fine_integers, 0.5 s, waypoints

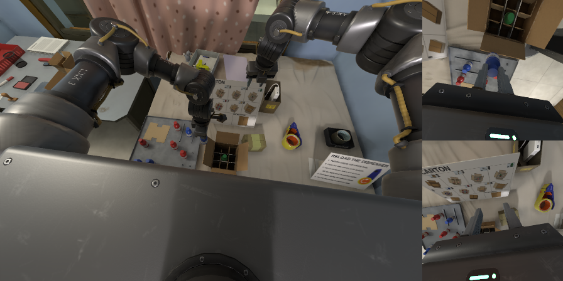R 645 -122 390, 26 0 -97, 11 -99 3, 46. L 412 86 267, 0 0 -100, -100 1 0, 22. Base. Camera 110 7 873, 41 6 -91, 14 -99 0
64454,-12232,38954,30946,1737,4048,4610,41171,8591,26730,-22134,22293,22,2162,0,0,0

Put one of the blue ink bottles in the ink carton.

64412,-12170,38991,30943,1741,4056,4610,38350,-4447,25504,-22140,22304,-10,0,-12,1,3
